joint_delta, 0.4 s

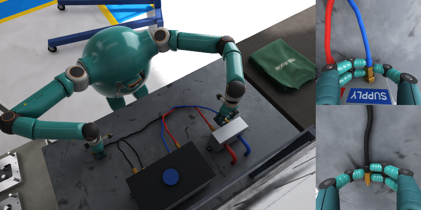R joints 107 95 -79 132 98 -88 59, 375 -307 2, -8 -12 -99, 100 2 -9, 10, tips 0 -16 129, 12 10 130, -12 12 130. L joints 104 73 -61 88 92 -93 -54, 591 285 62, 10 -4 -99, 6 100 -3, 10, tips 0 15 129, 12 -11 130, -12 -12 130. Torso joints 370. Base. Camera 848 -188 998, -47 22 -86, 51 86 -5

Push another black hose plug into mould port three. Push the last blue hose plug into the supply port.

R499501499501498502499490t500516490i500485490m500487493 L498505503511503499505490t500484489i500513492m500513492 B500500500
